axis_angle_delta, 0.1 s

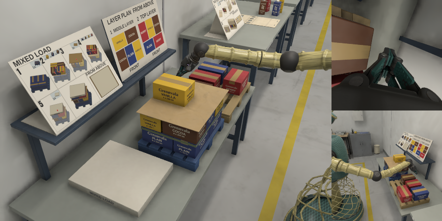R 1094 51 194, 56 13 -82, 80 19 57, 0. Base. Camera 65 1311 1040, 55 -61 -56, -74 -67 0

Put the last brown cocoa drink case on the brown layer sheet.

position: -0.1 -0.1 -0.4; rotation: -0.49 -0.85 -0.19 0.2
base: 0.0 0.0 0.0
